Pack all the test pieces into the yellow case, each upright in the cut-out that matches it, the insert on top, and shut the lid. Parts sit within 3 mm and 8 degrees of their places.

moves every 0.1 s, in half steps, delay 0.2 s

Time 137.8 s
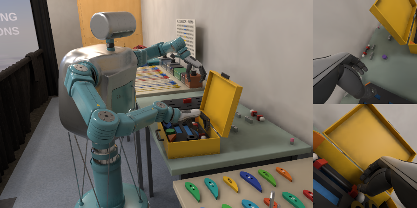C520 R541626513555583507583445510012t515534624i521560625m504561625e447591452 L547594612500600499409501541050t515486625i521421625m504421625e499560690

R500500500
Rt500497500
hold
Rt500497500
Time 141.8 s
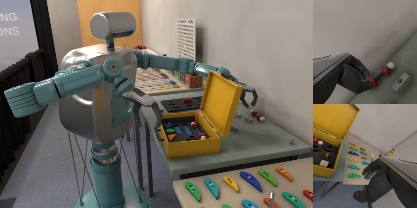C520 R483595461504600498592495461050t515514625i521580625m504580625e392560441 L616622575527596502404527492016t515468624i521438625m504438625e536577632

L515522494
R500500500501500502500 L507514497
R500500500 L502506499499500498500
hold
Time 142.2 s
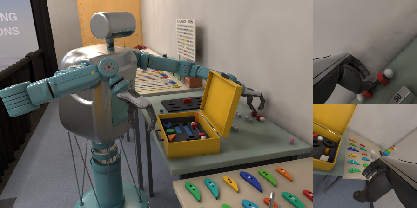C520 R479595459501600500591499459050t515514625i521580625m504580625e389560442 L623627571530595504405530489016t515468624i521438625m504438625e536579621

hold
hold
L499512498
L499522498502500499500
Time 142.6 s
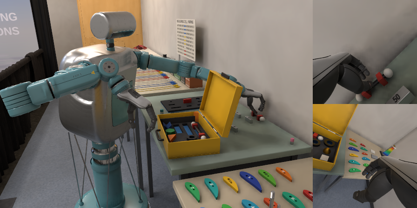C520 R479595459500600500591500459050t515514625i521580625m504580625e389560442 L623628571531595503405531489016t515468624i521438625m504438625e536580621

L499528498
L499526498
L499522498
L500514500
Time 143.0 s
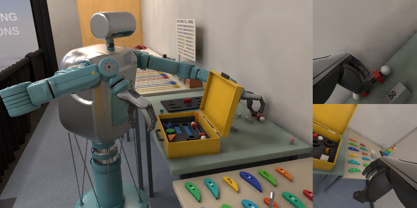C520 R479595459500600500591500459050t515514625i521580625m504580625e389560442 L623632571531595504406531489016t515468624i521438625m504438625e535582620

L500508500
hold
hold
Lt500496500i500504500m500504500
